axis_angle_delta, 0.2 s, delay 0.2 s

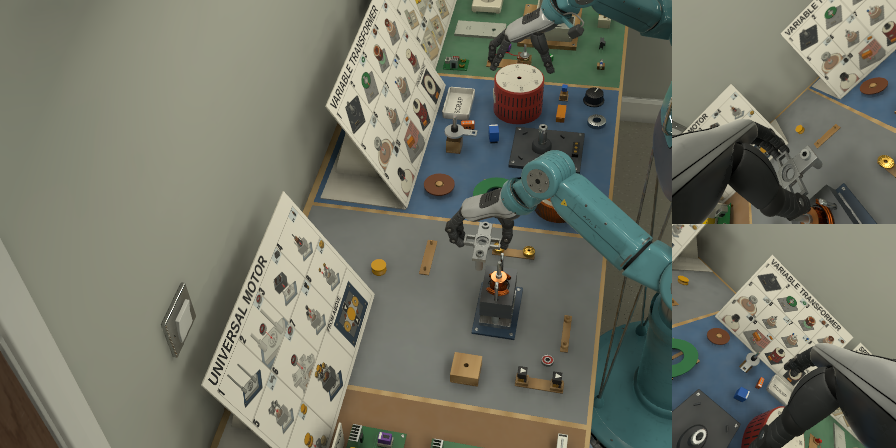R 419 -209 1048, 0 0 -100, 100 0 0, 96, tips 15 -12 123, 21 106 124, 4 106 125. L 426 264 1016, 1 0 -100, -100 -1 -1, 61, tips 15 -9 125, 23 -84 125, 6 -84 125. Base. Camera 262 1402 2280, 25 -65 -72, -96 -26 -10

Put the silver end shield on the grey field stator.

right position: 0.0 0.0 0.0; rotation: -0.97 -0.13 -0.21 0.1
left position: -3.6 2.5 0.6; rotation: 0.06 1.00 0.08 0.5; gripper: 4.6; thumb: 0.1 -2.1 -0.2; index: -0.1 1.1 -0.1; middle: 0.0 1.0 -0.2
